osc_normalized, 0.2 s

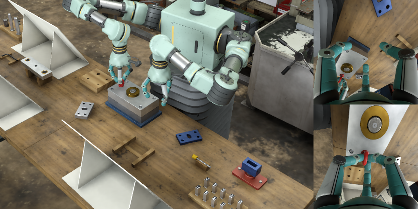R 346 -181 123, 2 -1 -100, 92 -39 2, 7, tips 0 -12 142, 8 6 142, -8 11 143. L 384 50 163, 0 0 -100, 57 82 0, 76, tips 0 46 147, 40 -23 147, -40 -23 147. Camera 1532 830 1243, -64 -44 -63, -57 82 1

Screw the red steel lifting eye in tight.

[-0.003, -0.006, 0.000, 0.021, -0.018, -0.603, 1.00, 0.000, 0.009, 0.001, -0.010, -0.001, -0.004, 0.011, -0.007, 0.003, -0.001, -0.002, 0.001, 0.000, 0.000, 0.000, -0.07, 0.000, 0.000, 0.000, 0.000, 0.000, 0.000, 0.000, 0.000, 0.000]
